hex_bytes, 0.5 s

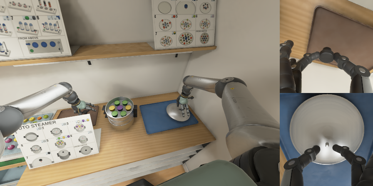R 373 685 570, 0 100 0, 21 0 -98, 27, tips 0 -23 145, 23 103 129, 0 21 146, -23 102 129. L -464 639 484, -6 98 20, -90 4 -43, 27, tips 0 24 144, 23 -78 145, 0 -21 145, -23 -79 145. Base. Head -17 41. Camera 760, 0 66 75, 100 0 0

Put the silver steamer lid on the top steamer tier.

7DF7FD806800800800C8F800800800800800800800800800800800800800800800800800800E87800800800800800800800800800800800800800800800800800
